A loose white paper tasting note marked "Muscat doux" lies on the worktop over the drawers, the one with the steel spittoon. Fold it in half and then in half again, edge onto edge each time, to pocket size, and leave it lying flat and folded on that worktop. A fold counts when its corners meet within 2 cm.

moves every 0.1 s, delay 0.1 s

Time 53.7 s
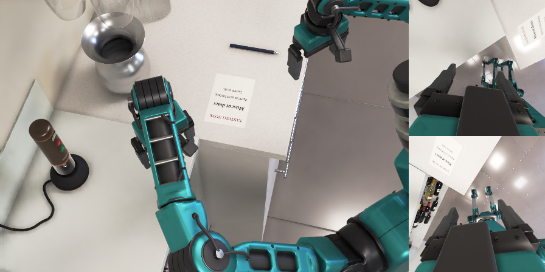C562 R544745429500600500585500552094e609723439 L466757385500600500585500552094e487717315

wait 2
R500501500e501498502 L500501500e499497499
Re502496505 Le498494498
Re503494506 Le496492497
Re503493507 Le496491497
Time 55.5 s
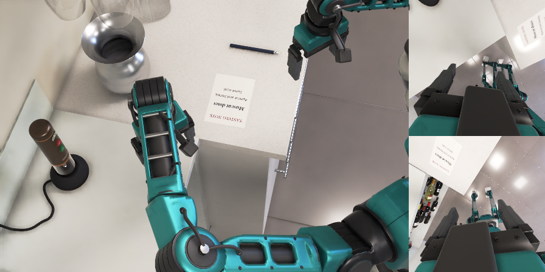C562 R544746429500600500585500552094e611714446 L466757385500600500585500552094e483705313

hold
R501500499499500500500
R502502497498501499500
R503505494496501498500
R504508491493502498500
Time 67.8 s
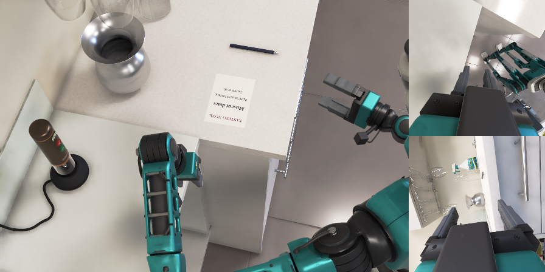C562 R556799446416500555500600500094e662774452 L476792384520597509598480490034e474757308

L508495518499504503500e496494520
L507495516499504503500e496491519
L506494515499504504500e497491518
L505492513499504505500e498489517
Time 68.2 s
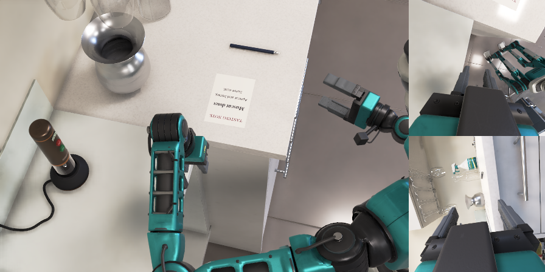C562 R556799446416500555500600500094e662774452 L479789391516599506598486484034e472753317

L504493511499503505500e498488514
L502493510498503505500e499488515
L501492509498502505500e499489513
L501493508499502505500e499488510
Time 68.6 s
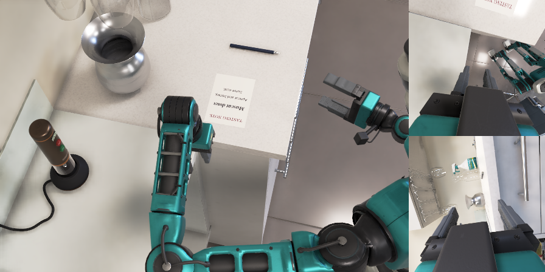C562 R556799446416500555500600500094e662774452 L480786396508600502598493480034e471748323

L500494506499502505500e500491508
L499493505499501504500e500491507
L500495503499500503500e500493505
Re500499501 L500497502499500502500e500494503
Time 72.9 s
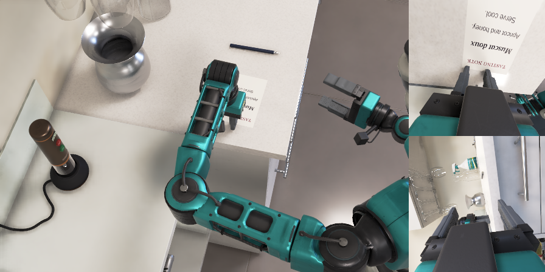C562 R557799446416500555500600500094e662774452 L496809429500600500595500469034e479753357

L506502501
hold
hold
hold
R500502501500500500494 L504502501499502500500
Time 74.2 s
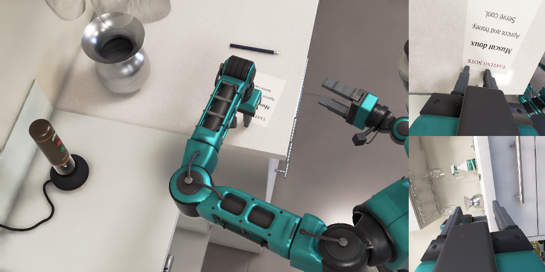C562 R556803448417500555500600500065e662775451 L505809431500600500591500459034e481754361

R501505502500500500495 L510503502500503500500
R500505502 L510503501500503500500
R499505502500500500494 L510502501500504500500
R500505503 L510502501499504500500
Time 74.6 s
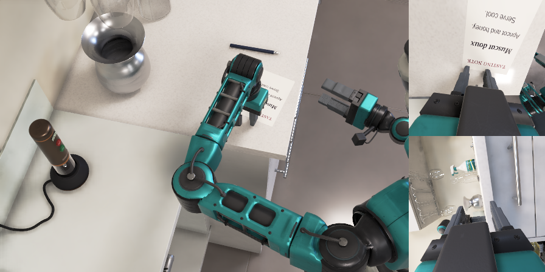C562 R557805449417500555500600501054e662776451 L510809432500600500588500453034e482754363

R500505502500500500494 L510502501499503500500
R500505502 L510502501500503500500e503497505
R499505502500500500494 L509502501500504500500
R500504502 L509502502500504500500
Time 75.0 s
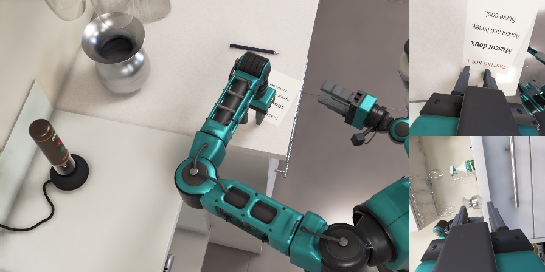C562 R556807450417500555500600501042e661776451 L513809433500600500586500449034e483753365

R500504502500500500495 L510502502500503500500
R500505503 L510502502500503500500
R500505502 L508502501500503500500
L505502501
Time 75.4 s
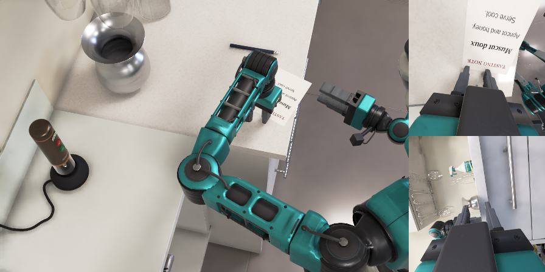C562 R556809451417500555500600501037e661777450 L517809434500600500584500445034e484753367

R500501500 L502502500499501500500
hold
hold
R496500503500501500495
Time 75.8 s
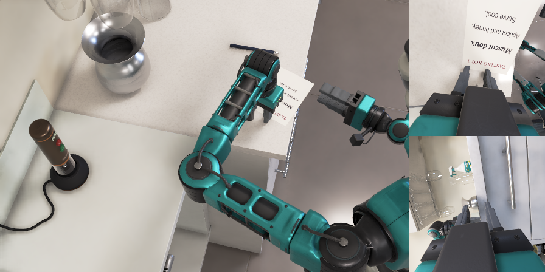C562 R556809451417500555500600501037e661777450 L517809434500600500583500445034e485753368

R491500506500501500492 L500502500500500500500
R489500508
R490499508500500500495
R490500508e492496504
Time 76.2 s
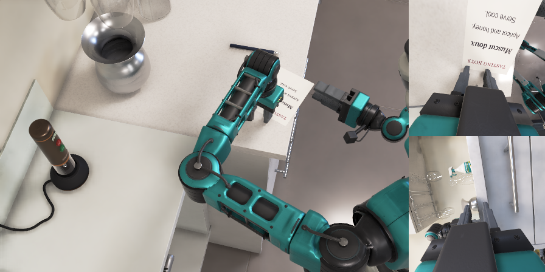C562 R552809454417500556500600501025e658778451 L517809434500600500583500445034e485753368

R490500508499500500496
R489500507
R490500507
R494500505
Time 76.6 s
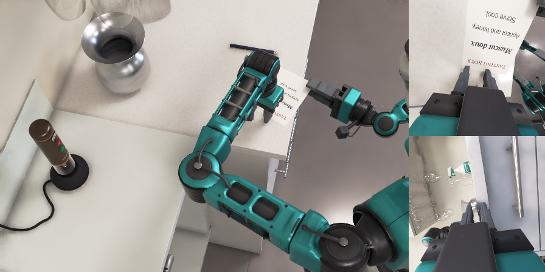C562 R548809456417500556500600500021e654777452 L517809434500600500583500445034e485753368

hold
R500500500
R500500500500500500480
hold
hold
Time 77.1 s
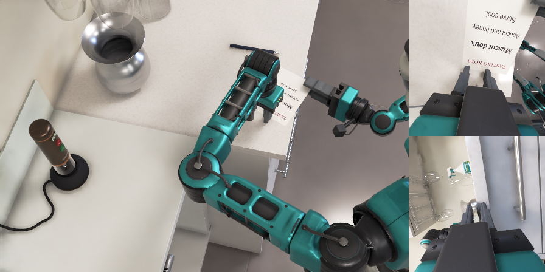C562 R547809457417500556500600500011e654777452 L517809434500600500583500445034e485753368

hold
hold
hold
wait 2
R500497500506500496500
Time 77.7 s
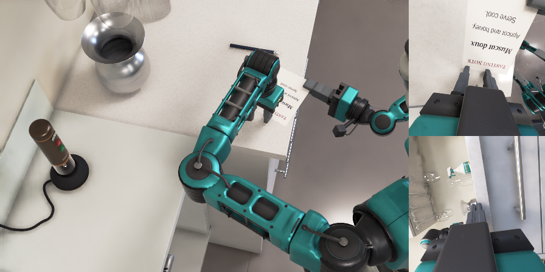C562 R547809457417500556500600500002e654777452 L517809434500600500583500445034e485753368

R499494500512500491500
R499492500514500490500
R499493499513499490500e496490505
R499494499513500490500
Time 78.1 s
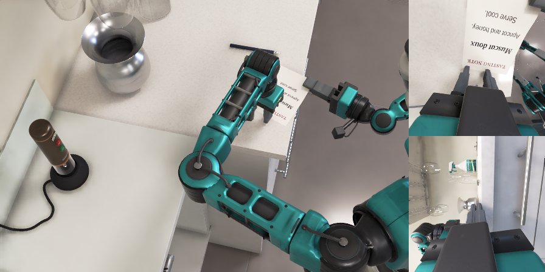C562 R547806457417500556513597519002e653774454 L517809434500600500583500445034e485753368

R497493498514500490500
R497493498513500490500
R498493498513500490500
R498493498513500490500
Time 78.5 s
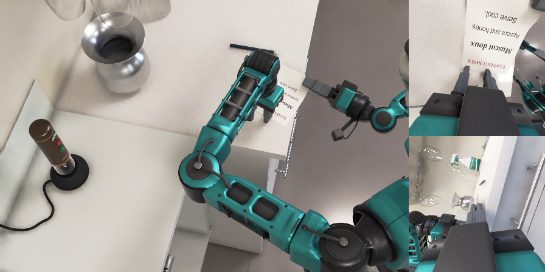C562 R546803456417500556526588539002e651771455 L517809434500600500583500445034e485753368

R498494497513500490500e493490505
R498494497514500490500
R498494498514500490500
R498494497513500489500
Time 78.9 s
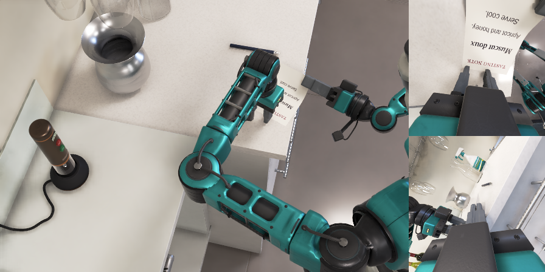C562 R545799454417500556539571559002e648767457 L517809434500600500583500445034e485754368

R497494497513500489500
R497495496513500490500
R497495496513500490500
R497496496513500490500e490490503
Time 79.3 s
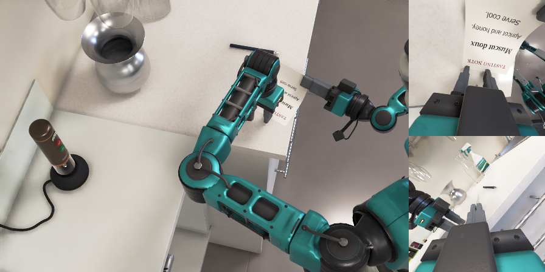C562 R544797453417501556548553570002e645764458 L517809434500600500583500445034e485754368

R497496496513500490500e489489503
R496496496513499490500
R496496496513499490500e495497501
R496496495513500490500e497502500
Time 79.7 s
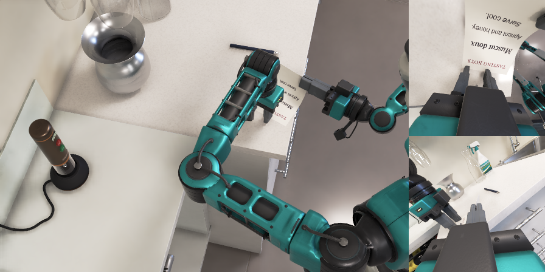C562 R543795450417502555554527580002e641760458 L517809434500600500583500445034e485754368

R496497495513500489500e494500500
R496498495513500489500
R496499496513500490500e494499500
R496499496513499490500e497503499
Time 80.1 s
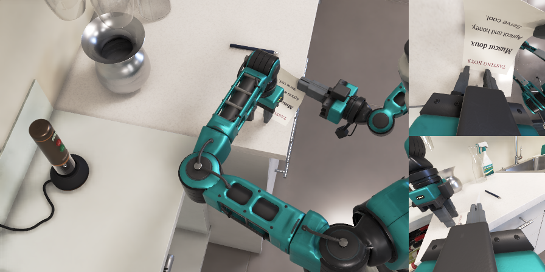C562 R541794448417503556556502583002e639760458 L517809434500600500583500445034e485753368

R496499495513499490500e495500500
R496499495513499489500e491496500
R496499496512500490500e493497500
R498500497507500494500e497501500
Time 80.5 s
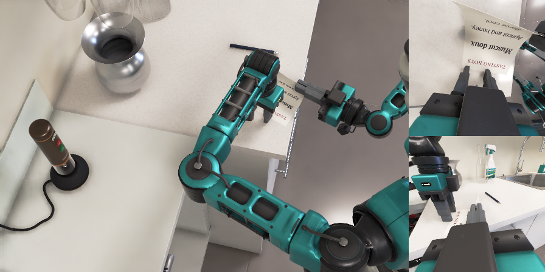C562 R539793446417504556554478582002e636760458 L517809434500600500583500445034e485753368

hold
hold
hold
hold
R498500499506500496500e500503499
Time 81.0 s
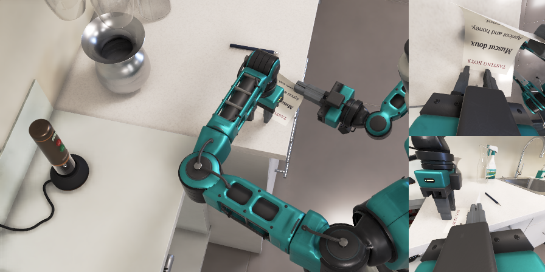C562 R539794446417504555553478582002e636760458 L517809434500600500583500445034e485754368

R497500497511499491500e499505498
R496501495513499490500
R496501495513499490500
R496501495513499490500e493499500
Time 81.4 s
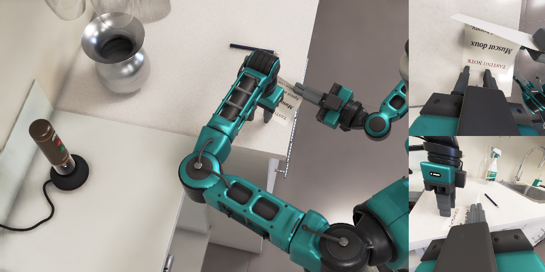C562 R538794444417505555548456576002e633760458 L517809434500600500583500445034e485753368

R497501495512500489500e496504499
R498501496512500489500e495502499
R497501496513499490500e495501499
R497502496513498490500e497504499
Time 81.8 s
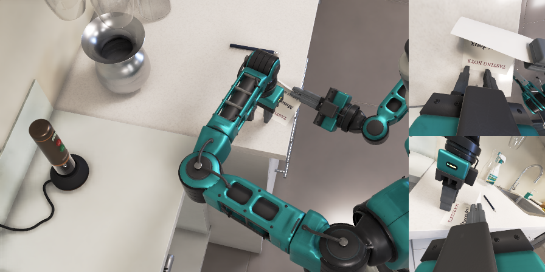C562 R537794442417506556540437567002e631761457 L517809434500600500583500445034e485753368

R497502496512499490500e496502499
R497502496512499490500e495502499
R497502496512499489500e496504498
R497504495512499489500e495503499
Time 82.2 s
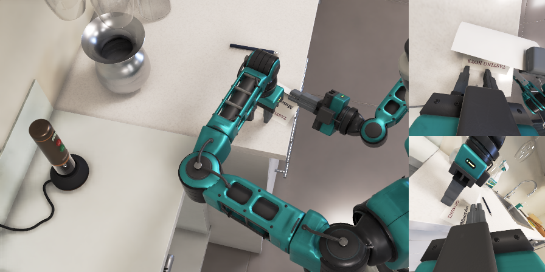C562 R535795440417508555527418551002e630763457 L517809434500600500583500445034e485754368

R497503496513498490500e495502498
R497504496513498489500e496504498
R496505496513499489500e493501498
R496505496513499489500
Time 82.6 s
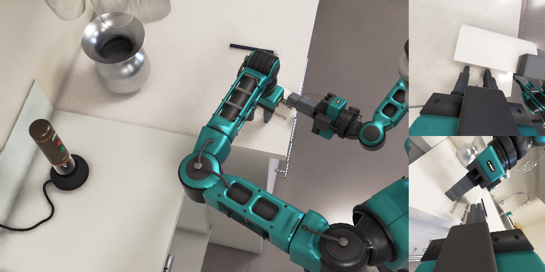C562 R534797438417509555514408536002e627764456 L517809434500600500583500445034e485753368

R496505496513498489500
R496506496511498491500
R496506496509499493500
R498508497507499494500
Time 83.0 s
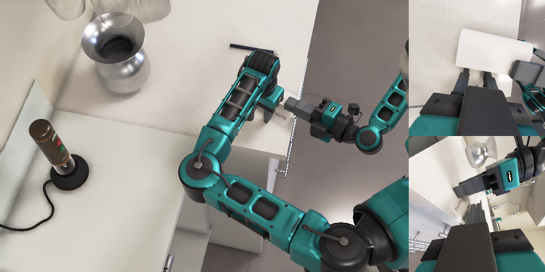C562 R532799436417510555499401517002e622762455 L517809434500600500583500445034e485753368

R498508497506499494500
R497508497505499495500
R497508496504499496500
R498509496503500497500
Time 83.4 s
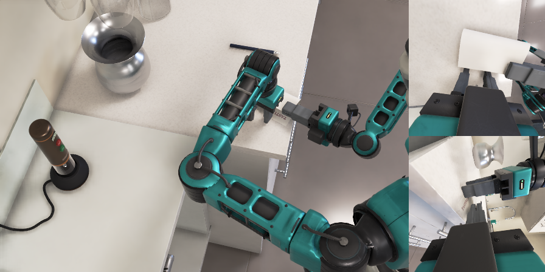C562 R531803434417512555492401508002e619762454 L517809434500600500583500445034e485753368

R499508497502500498500
R499505498
hold
hold
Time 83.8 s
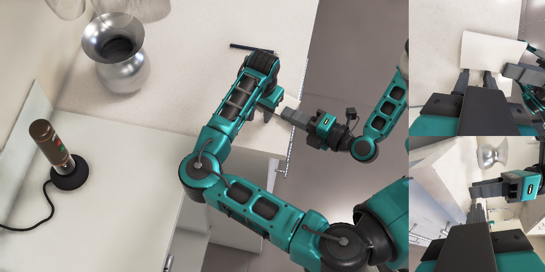C562 R531805433417512555490401507002e618764453 L517809434500600500583500445034e485753368

hold
R499501500
R498502499
R498503498
R499503499
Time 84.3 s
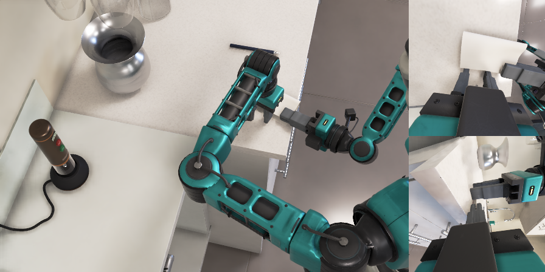C562 R530806433417512555490401507002e618764452 L517809434500600500583500445034e485753368

hold
hold
L500499499
L499496499
L499491499
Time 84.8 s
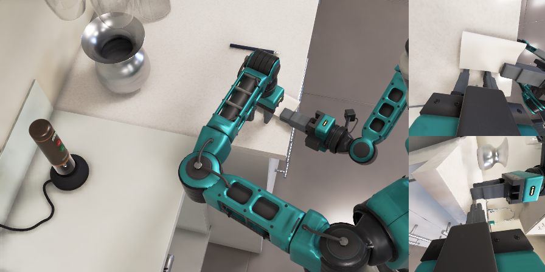C562 R530806433417512555490401506002e617765452 L517808433500600500583500445034e484753367

L499488498500500500494
L500485500
L502483503500500500484
L507484507
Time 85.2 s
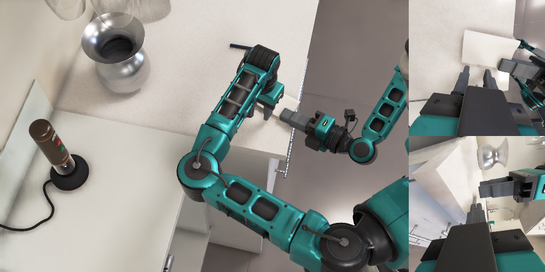C562 R530806433417512555490401506002e617765452 L517802434500600500583500445026e484750368

L512486511500500500484
L516491516
L519496519500500500496
L519500519
